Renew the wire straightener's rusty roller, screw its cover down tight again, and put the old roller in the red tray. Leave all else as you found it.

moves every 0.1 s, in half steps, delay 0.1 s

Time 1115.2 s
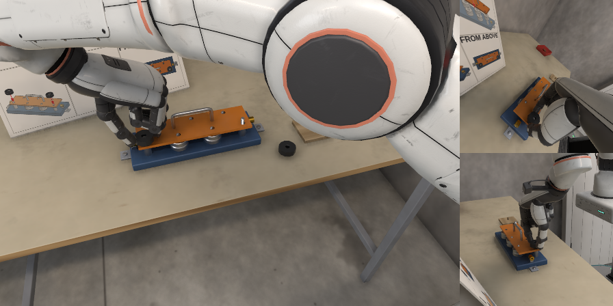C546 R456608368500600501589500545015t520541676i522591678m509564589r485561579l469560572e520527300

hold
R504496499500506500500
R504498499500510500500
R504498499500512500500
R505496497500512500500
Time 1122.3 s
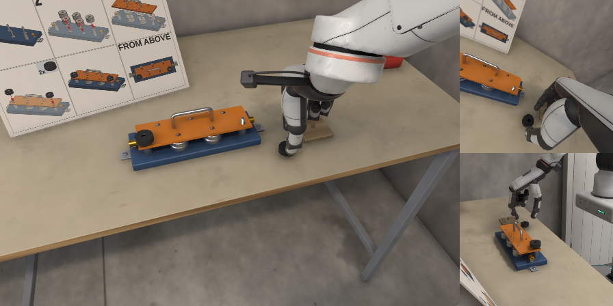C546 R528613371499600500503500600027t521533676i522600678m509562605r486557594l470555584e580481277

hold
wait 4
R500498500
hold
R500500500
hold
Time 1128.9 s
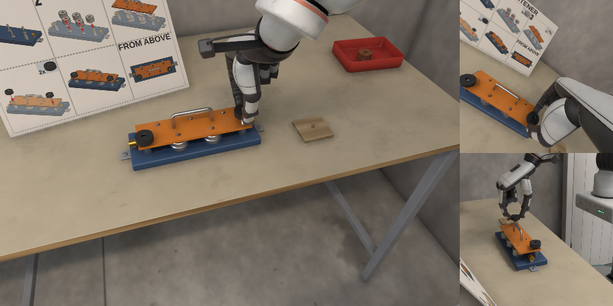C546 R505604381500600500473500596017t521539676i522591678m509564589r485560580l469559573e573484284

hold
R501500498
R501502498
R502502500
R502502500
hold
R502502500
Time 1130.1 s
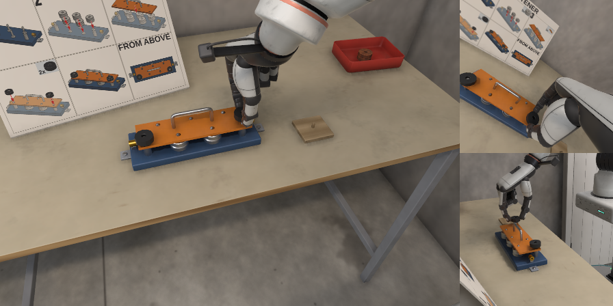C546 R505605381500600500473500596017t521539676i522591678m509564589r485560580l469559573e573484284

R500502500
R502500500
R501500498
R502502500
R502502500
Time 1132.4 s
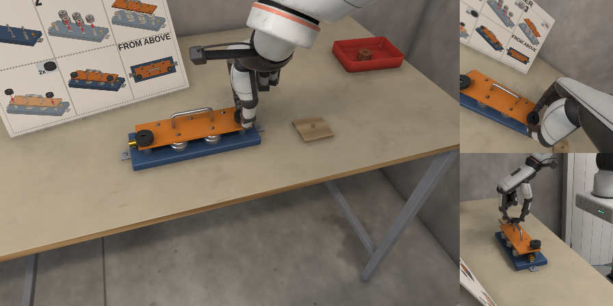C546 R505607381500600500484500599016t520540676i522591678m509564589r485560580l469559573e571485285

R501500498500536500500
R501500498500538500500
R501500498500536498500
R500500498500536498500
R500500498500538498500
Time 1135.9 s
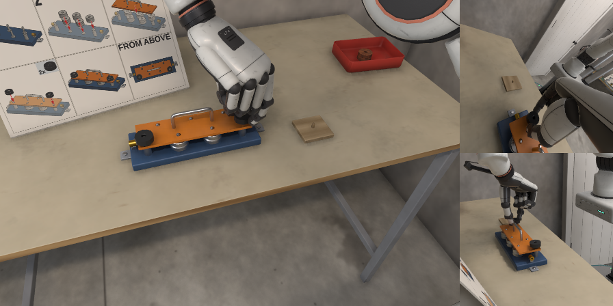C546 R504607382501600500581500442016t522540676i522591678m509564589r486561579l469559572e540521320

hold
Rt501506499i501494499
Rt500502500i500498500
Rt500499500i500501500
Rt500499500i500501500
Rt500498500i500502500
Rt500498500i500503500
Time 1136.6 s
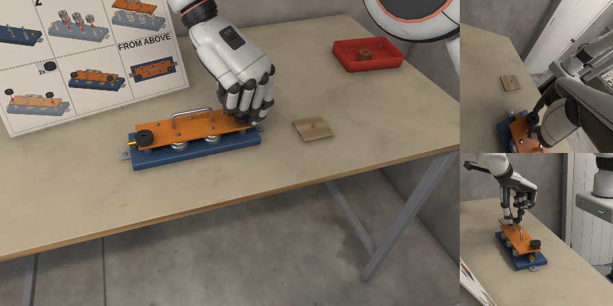C546 R504607382500600500580500440019t521538676i522593678m509564589r486561579l469559572e541521321

Rt500497500i500504500
Rm500500501r500500501l500500501
R502498500i500503500m500499507r500496504l500500504
Rt500499500i500503500m500497510r500497509l500499505
Rt500499500m500498511r500499506l501497508
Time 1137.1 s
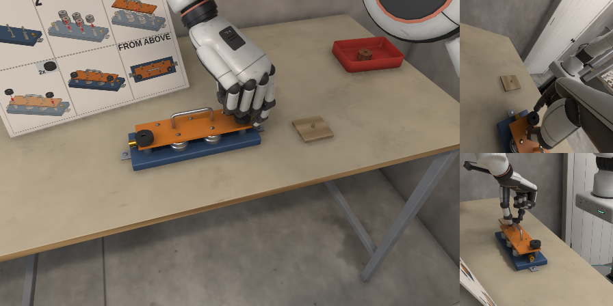C546 R504608382500600500580500440024t521535676i522598678m509563593r486558582l468559575e541521321

R504498499500496500500m500500507r500500504
R504498499500490500500m500502505r500500503l501499503
R501498498500478500500m500500503l501500502
R501498498500468500500t500499501m499500503r500500503l501500502
R501498498500462500500r500500503
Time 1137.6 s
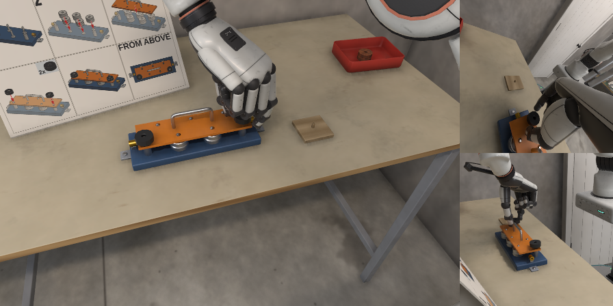C546 R504608382500600500587500450025t521534676i522600678m509562604r486557590l470556582e540520319

R504498499500456500500r500500503l500499502
R504496499502454500500
R501496498502452500500
R501496498502452500500r500500501
R501496498500454500500
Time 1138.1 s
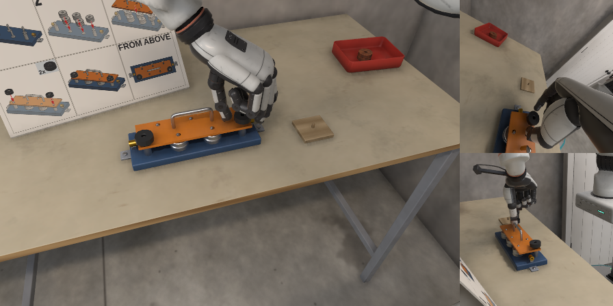C546 R504608382500600500600500490026t521533677i522600678m508562605r486557593l469555585e541512312

R502496500500454500500
R502498500502454500500
R503498497502454500500
R504496499502454501500
R502496500500454502500
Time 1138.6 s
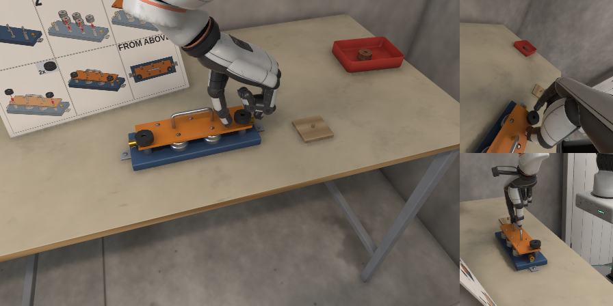C546 R504608381500600499594500534026t521533677i522600678m508562605r486557594l469555585e545503303

R502496500500454500500
R501496498502456500500
R503496497502454501500
R503496497502454501500
R504498499500454502500
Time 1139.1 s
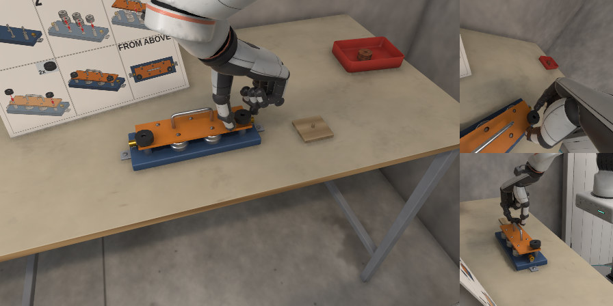C546 R504608381500600500570500572026t521533677i522600678m508562605r486557594l469555585e553494296

R504498499500456502500
R504496499500456502500
R504496499500454502500
R504498499502454501500
R504498499502454501500
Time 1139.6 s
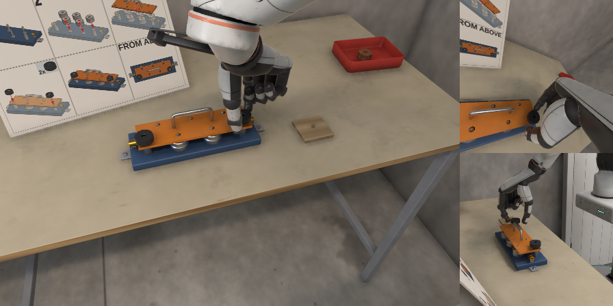C546 R504608381500600499532501595026t521533677i522600678m508562605r486557594l469555585e562488290

R504496499500454502500
R504496501500454502500
R504498501500456502500
R504496501500460502500
R502496501500466502500
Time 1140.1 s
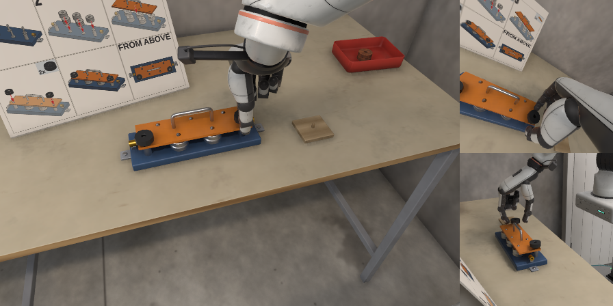C546 R505608381500600500489500599026t521533677i522600678m508562605r486557594l469555585e569485286

R502496501500476502500
R502496501500486502500
R504498499500494502500
hold
hold
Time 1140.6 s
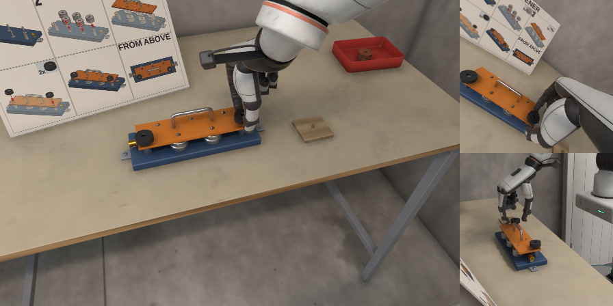C546 R505607381500600500472500596026t521533677i522600678m508562605r486557594l469555585e572484285

R502498500t500504500i499498500
Rt500510500i499492500
Rt500513500i500489500
Rt500511500i501488500
Rt500501499i500498499
Rt501504498i501494498m500500499r500500499l501500499
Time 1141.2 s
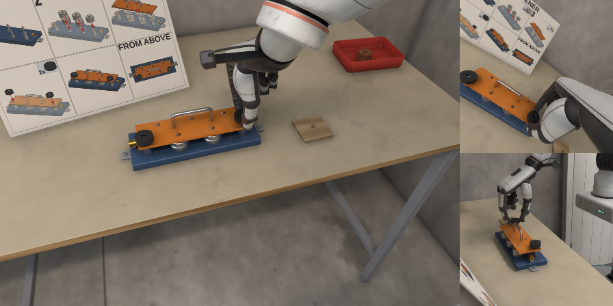C546 R505607381500600500473500596015t521542678i521595679m508562605r486557594l469555585e572484285

Rt501508497i501491497m500500496r500500496l501501496
Rt501510497i501489497
Rm500500495r500500496l501501496
Rm500500495r500500496l501501496
Rr500500496
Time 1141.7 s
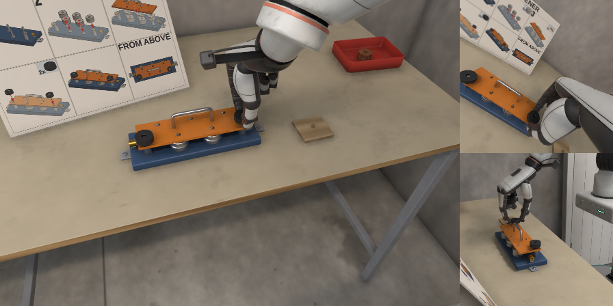C546 R505607381500600500473500596014t521542676i522594678m509562601r486557590l470556581e572484285

Rm500500496r500501496l500501497
Rm500500496r500501496l500501497
hold
R501498498498504500500m500500496r499501496l500501497
R501498498498508500500
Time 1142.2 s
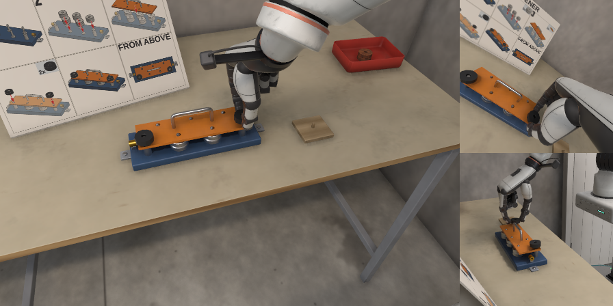C546 R505607381500600500473500596014t521542676i521594678m509562594r486558583l470558575e572484285

R501498498500516500500m500501497r499501497l500501498
R501498498500524500500m500502498r500502498
R501498498500532500500
R502498500500536500500
R502498500500536498500
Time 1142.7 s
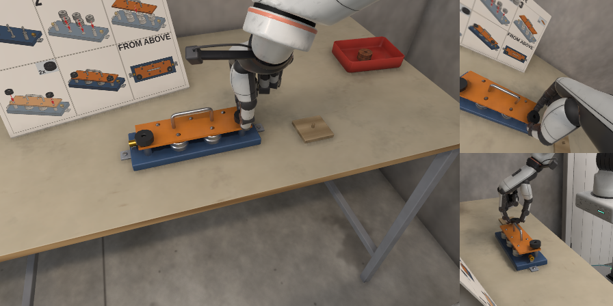C546 R505608381499600500491500600015t521543676i521594678m509564590r486560580l469559573e570485285

R502498500500536498500
R501498498500536498500
R503498497500536498500
R504500499500536498500
R502500500500536500500
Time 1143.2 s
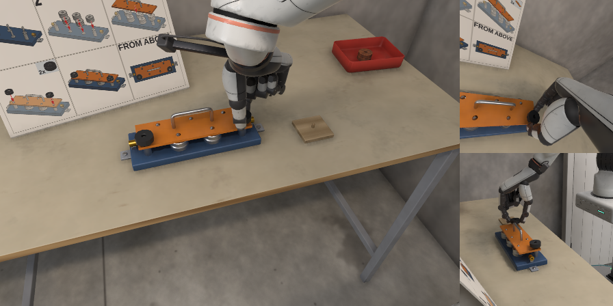C546 R505608381499600500525500597015t522542676i521594678m509564590r486560580l469559573e564487288

R502498500500536500500
R502498500500536498500
R502498500500536498500
R502498500500536498500
R504498499500536500500
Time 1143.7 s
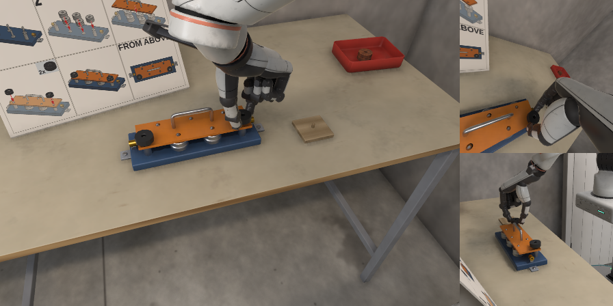C546 R504608381500600500557500582016t522542676i521593678m509564590r486560580l469559573e557491292

R504498499500536500500
R504498499498536500500
R504498499498536499500
R504498499500536498500
R504498499500536500500
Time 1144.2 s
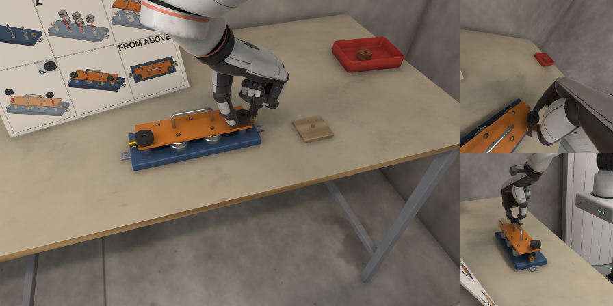C546 R504608381500600500581500558016t522541676i522593678m509564590r486560580l469559573e551496298

R504498499500536500500
R504498499498536500500
R502498500498536500500
R502498500500536500500
R504498499500534498500
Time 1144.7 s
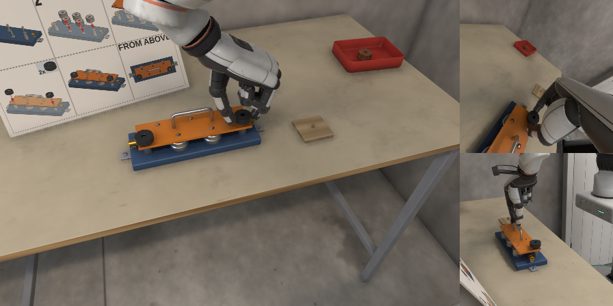C546 R504608382500600500596500527016t522541676i522593678m509564590r486560580l469559573e545503304

R504498499498536499500
R504498499498536500500
R506498499500536500500
R504498499500536500500
R504498499500536500500
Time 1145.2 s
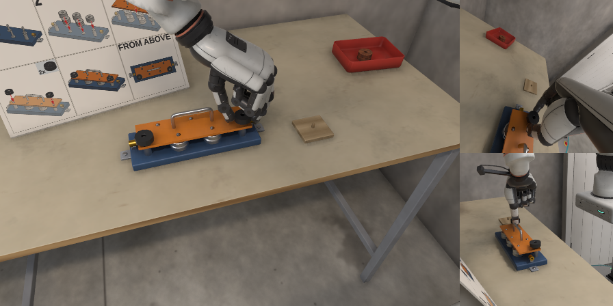C546 R504608382500600500600500493016t522541677i522592678m509564589r486560580l469559573e541510310

R504498499498536500500
R504498499498536500500
R504498499500536500500
R506498499500536502500
R506498499500532502500
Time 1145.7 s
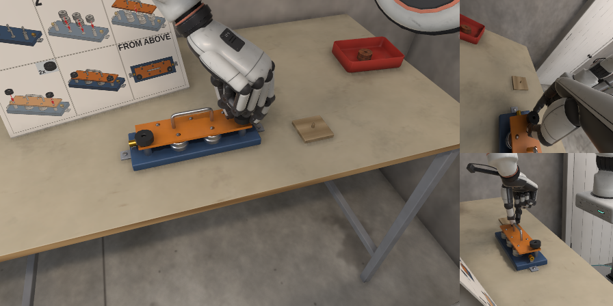C546 R504608382501600500591499460016t521541677i522592678m509564589r486560580l469559573e540517317

R506498499498528500500
R504498499498520500500
R504498499500512500500
hold
hold
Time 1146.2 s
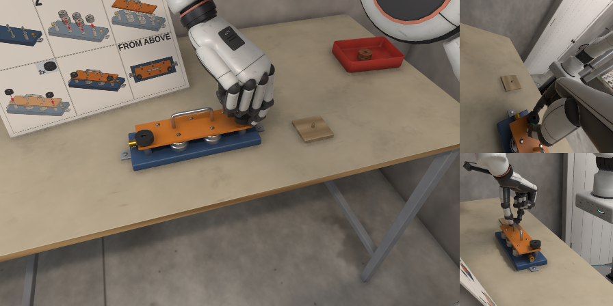C546 R504608382500600500580500441016t521540677i522592677m509564589r486560580l469559573e541521321

Rt501509498i500495499
Rt500503500i500498500
Rt500499500i500501500
Rt500499500i500501500
Rt500498500i500502500
Rt500498500i500503500
Rt500495500i500505500m500499502r500499502l500499502
Rt501496500m500501505r500496504l500499504
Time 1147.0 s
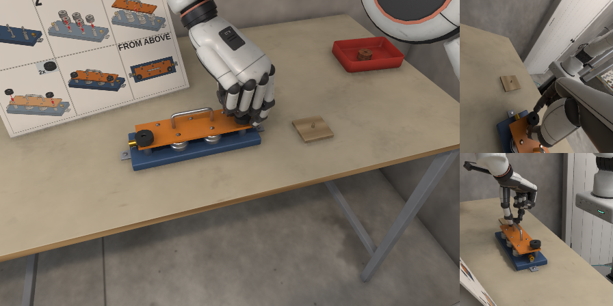C546 R505608382501600500580500440022t520536677i522595678m509564590r486560580l469559573e541521321

Ri500503500m500497510r500498508l500498504
Rm500498511r500499506l501498508
Rm500499508r500500504
R502498500500496500500m500500503r500500503l501499505
R502496500500490500500m500500503r500500503
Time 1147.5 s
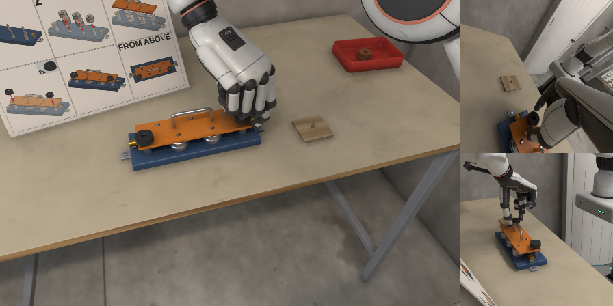C546 R505608382501600500580500440026t521533677i522599678m509561602r486557588l469556582e541521321

R502496500500478502500m500500503r500500503l501500502
R502496500500468502500r500500503l501500502
R503498497500460500500r500500503
R503498497500456500500
R502496500500454500500
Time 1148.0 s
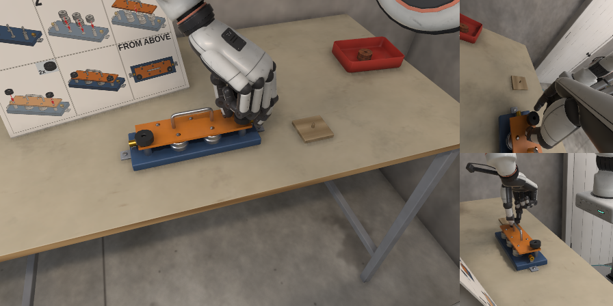C546 R504608382500600499593500464026t521533677i522599678m509561605r486557593l470556585e540517317

R502496500502454500500
R504498499502454500500
R503498497502454500500
R502498500502454500500
R501496498500454500500
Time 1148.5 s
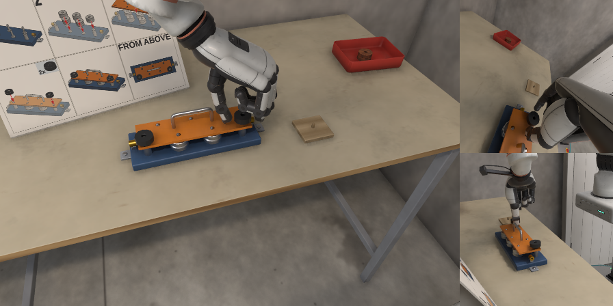C546 R504608382500600500600500508026t521533677i522599678m509561605r486557593l470556585e543508309

R501496498500454500500
R504496499502456500500
R504496499502454500500
R501496498500454502500
R501496498500454502500
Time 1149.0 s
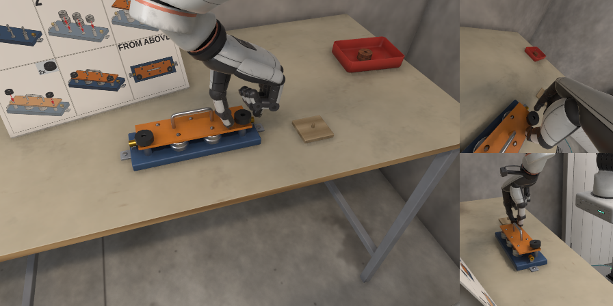C546 R504608382500600499586500550026t521533677i522599678m509561605r486557593l470556585e548499300

R501496498502454501500
R502498500502454501500
R504498499500456502500
R504496499500456500500
R503496497502454501500
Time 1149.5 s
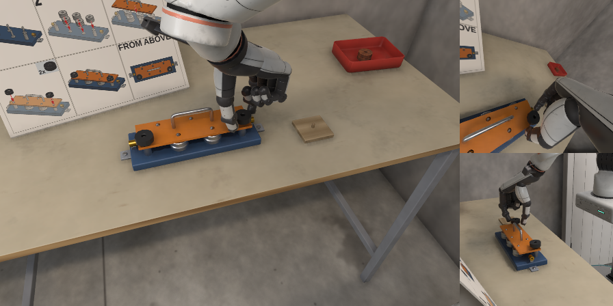C546 R504608381500600499556501583026t521533677i522599678m509561605r486557593l470556585e556492293

R503496497502454501500
R504496499500454502500
R504496501500454502500
R504498499500454502500
R504498499500454502500
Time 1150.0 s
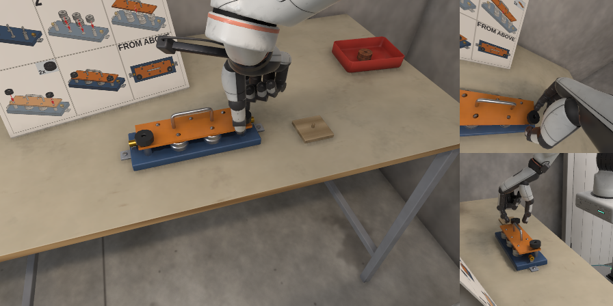C546 R504608381501600499515500599026t521533677i522599678m509561605r486557593l470556585e565487288

R502498501500456502500
R504496501500460502500
R504496499500466502500
R504496499500476502500
R502496501500486502500
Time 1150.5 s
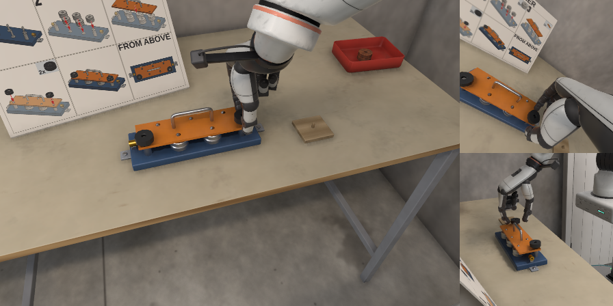C546 R505608380501600500477500597026t521533677i522599678m509561605r486557593l470556585e571484285

R502498501499494502500
hold
hold
Rt500504500i500498500
Rt500510500i500493500
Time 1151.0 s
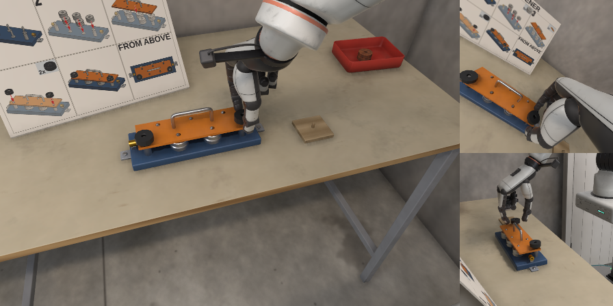C546 R505607381500600499473501596026t521533677i522599678m509561605r486557593l470556585e572484285

Rt500513499i500489500
Rt500511499i500489500
Rt500500499i500499499
Rt501504499i501496498m500500499r500500499l500500499
Rt501508497i501492497m500500496r500500496l500500496
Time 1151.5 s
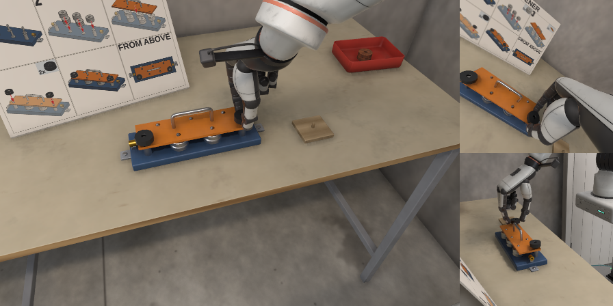C546 R505607381500600499473500596016t521541677i521595679m509561605r486557593l470556585e572484285

Rt501510498i501490498m500499495l501500496
Ri501490498m500500495r500500496l501501496
Rm500500495r500500496l501501496
Rm500500495r500500496
Rm500500496r500501496l500501497
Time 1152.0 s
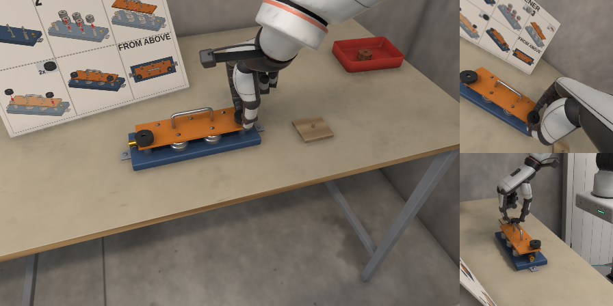C546 R505607381500600499473501596015t521542676i522594678m509561598r486557587l470557579e572484285

Rm500500496r500501496l500501497
Rm500500496r499501496l500501497
R501498498500504500500m500500496r499501497l500501497
R501498498500508500500
R501500498500516500500m500502498r500502498l500501498
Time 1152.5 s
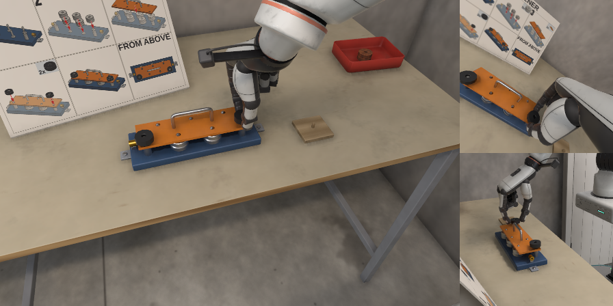C546 R505607381500600499474501597015t521542676i522595678m510561592r486558582l469558574e572484285

R501500498500524500500
R501498498500532500500
R502498500500536500500m500501499r499502499
R502500500501536498500
R502500500501536498500
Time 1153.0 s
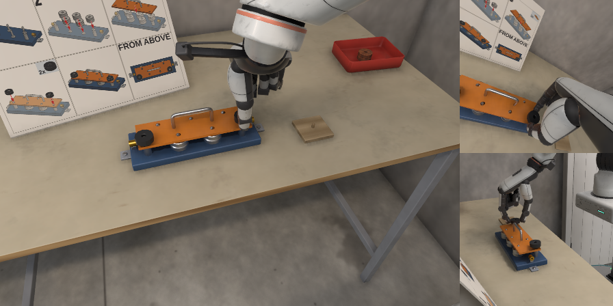C546 R505607381499600499501501600016t521542677i522594678m510564589r486560580l469559573e569485286

R502498500500536498500
R502498500500536500500
R502500500500536500500
R502498500500536498500
R502500500500536498500
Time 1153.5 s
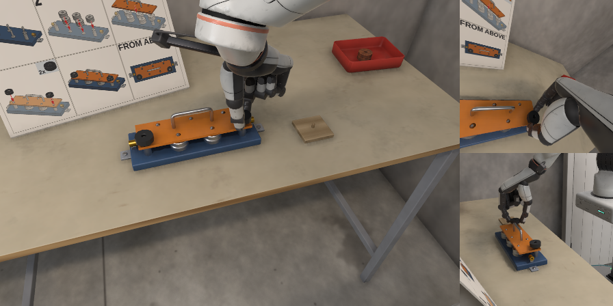C546 R504607381499600500535500594016t521542677i522594678m510564589r485561580l469559572e563488289

R504500499500538500500
R504498499500536500500
R502500500498536499500
R502500500498536499500
R502498500500536498500
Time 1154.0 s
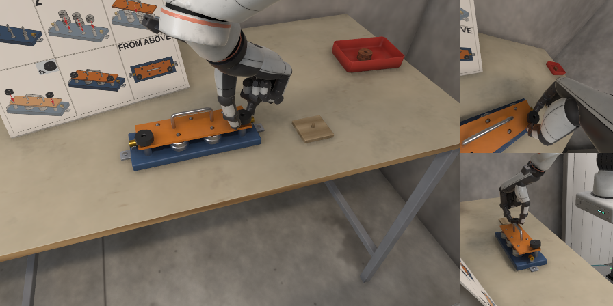C546 R504607381499600500562500578016t521542677i522594678m510564589r485561580l469559572e556492293

R502498500500536500500
R502500500500536500500
R504500499500536500500
R504500501500536498500
R504500501498536499500
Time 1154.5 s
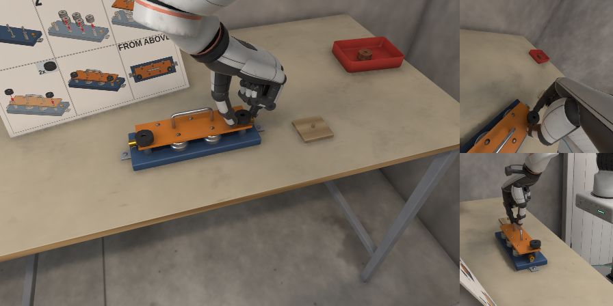C546 R504608381499600501587500550016t521541677i522593678m510564589r485561580l469559572e549497299

R504498499498536500500
R504498499500536500500
R504498499500536500500
R504498499500536500500
R504498499498536500500
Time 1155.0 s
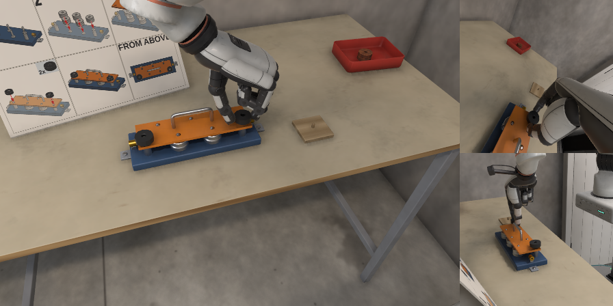C546 R504607382500600500599500517016t521541677i522593678m510564589r485561580l469559572e544504305

R504498499498536500500
R504498501500536500500
R504500501500536500500
R504500501498536500500
R506498500498536500500
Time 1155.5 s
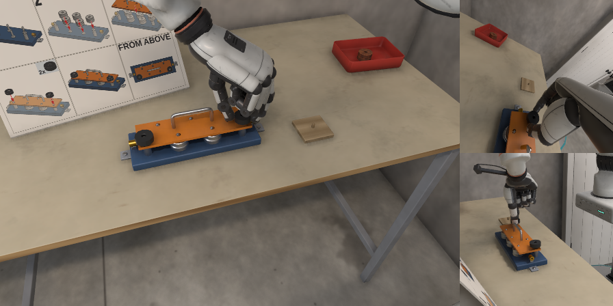C546 R504607382500600500598500482016t521541677i522593678m510564589r485561580l469559572e541511312

R506498499500534500500
R506500499500536500500
R504498501500536500500
R504500501498532500500t503511497i500494498
R506500499498528500500
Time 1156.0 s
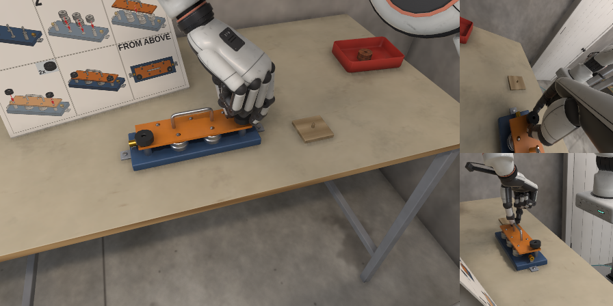C546 R504607382500600500589500453017t520540677i522592678m510564589r485561580l469559572e540518318

R506498499500520500500
R504498499500512500500
hold
hold
hold
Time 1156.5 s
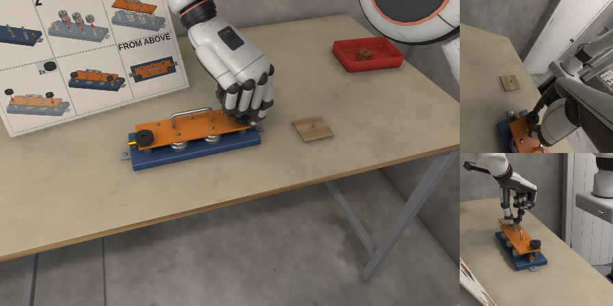C546 R504608382500600500579500439017t521540676i521592677m510564589r485561580l469559572e541521321

Rt501506499i500497500
Rt500501500i500500501
Rt500499500i500501500
Rt500498500i500502500
Ri500502499
Rt501498500i500503500
R504498499t501497500
hold
Rt500497500i500502500m500499506r500497504l501498503
Rt500499500i500503500m500499508r501495505l500498504
Rm499499508r501498508l500497508
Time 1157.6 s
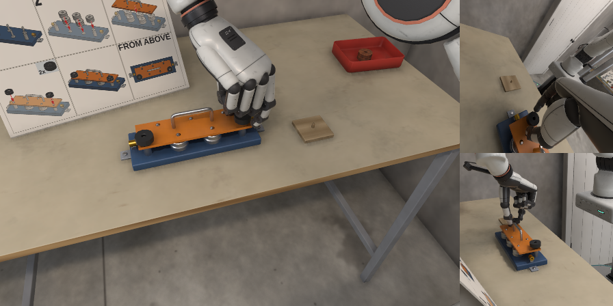C546 R505608382500600500580499440025t521534677i521597678m510563592r486559582l469558574e541521321

Rm499501506r500499505l500499505
R502498500500498502500m499502505r500500504
R502498500500494502500m500500503r500500503l501500502
R504498499500484500500m500500503r500500503l501500502
R503498497500472500500m500500503r500500503l501500502
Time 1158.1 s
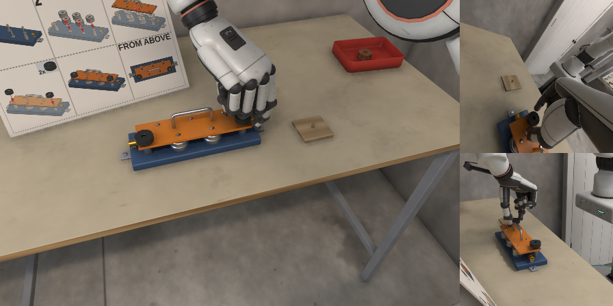C546 R505608382500600500582500442027t521533677i522600678m509563601r486557590l469556581e541521321

R501496498500464500500m500500503r500500503l500500502
R502496500502458500500
R502498500502454500500m500499502l501499502
R501498498500452500500m500499502
R502496500500454500500
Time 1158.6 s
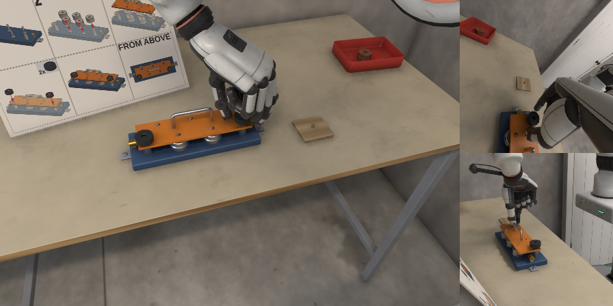C546 R504608382500600500596500473026t521533677i522600678m509562604r486557593l469556584e541514314

R502498500502454500500
R503498497502454500500
R503496497502454500500
R501496498502454500500
R501496498500454500500
